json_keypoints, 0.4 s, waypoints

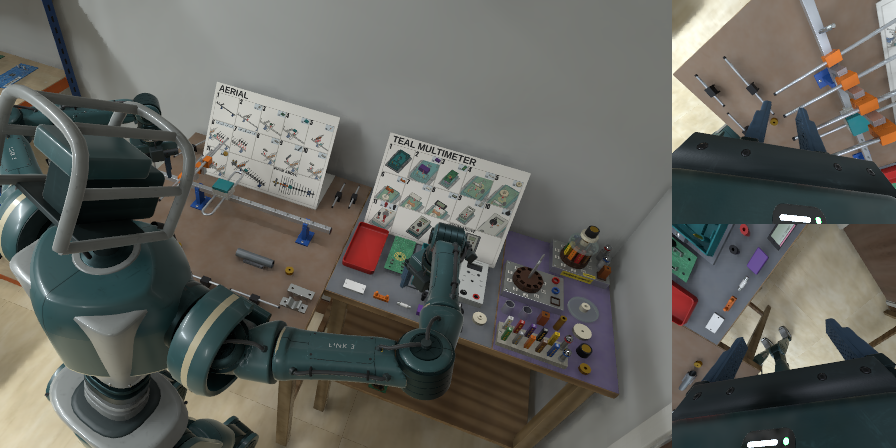R 459 -440 182, 0 0 -100, -39 -92 0, 110. L 422 345 173, 0 0 -100, 83 -55 0, 36. Base. Camera -242 -517 1056, 64 30 -71, 52 -85 11
{"right": {"points": [459.7, -440.3, 302.1, 484.4, -379.9, 182.2, 434.2, -499.8, 182.0]}, "left": {"points": [422.0, 345.1, 293.3, 445.4, 329.5, 173.4, 398.9, 360.3, 173.3]}, "base": [0.0, 0.0, 0.000]}

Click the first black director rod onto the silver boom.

{"right": {"points": [459.7, -440.2, 302.0, 484.4, -379.9, 182.1, 434.1, -499.8, 181.9]}, "left": {"points": [355.3, 359.0, 215.8, 368.3, 334.2, 95.9, 342.1, 383.3, 95.8]}}
